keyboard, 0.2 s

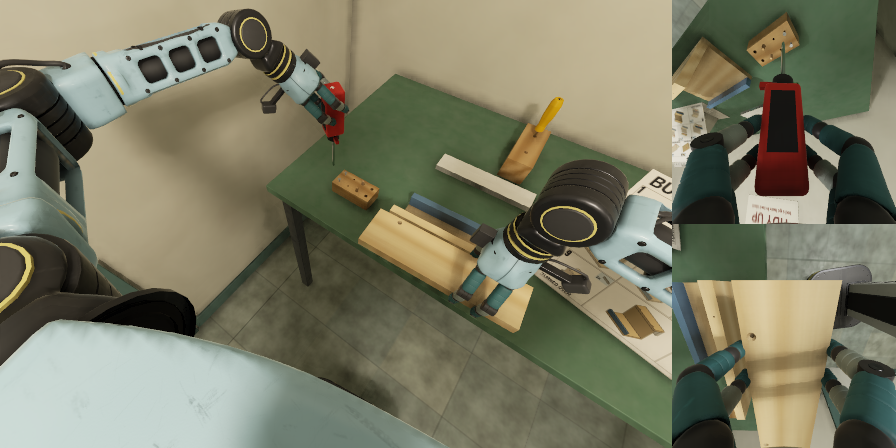R 229 458 190, -6 100 4, -56 0 -83, 72, tips 19 -42 130, 19 47 131, -19 46 131, -19 -42 131. L -8 392 558, 62 75 23, -35 0 94, 34, tips 19 24 130, 19 -27 131, -19 -28 131, -19 23 131. Base. Head 27 56. Camera 675, 0 83 55, 100 0 0

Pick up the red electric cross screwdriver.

R> x15 L> x15
